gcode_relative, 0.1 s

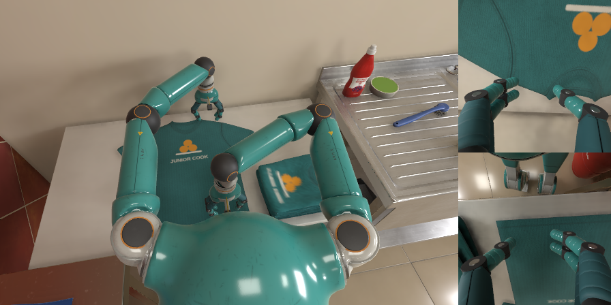R 260 44 59, 0 0 -100, -17 98 0, 55, tips 0 -39 146, 12 33 147, -12 33 147. L 668 122 60, 0 0 -100, -17 98 0, 55, tips 0 39 146, 12 -33 147, -12 -33 147. Base. Camera -106 32 842, 60 0 -80, 1 -100 0

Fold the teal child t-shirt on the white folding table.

T1 G91 G1 X-1.1 Y-0.2 Z-7.8 A0.0 B0.0 C0.0 S39.5
T1 M100 (thumb) 0.0 11.7 -2.0
T1 M100 (index) 0.0 -8.7 -2.0
T1 M100 (middle) 0.0 -8.7 -2.0
T2 G91 G1 X1.0 Y0.9 Z-8.3 A0.0 B0.0 C0.0 S39.2
T2 M100 (thumb) 0.0 -10.8 -2.0
T2 M100 (index) 0.0 9.7 -1.9
T2 M100 (middle) 0.0 9.7 -1.9
